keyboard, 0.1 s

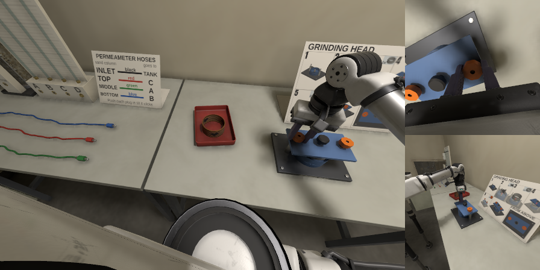R 305 391 300, 0 100 0, -94 0 33, 32. Base. Camera 490, 0 78 62, 100 0 0

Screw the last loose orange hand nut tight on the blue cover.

> e4 x32
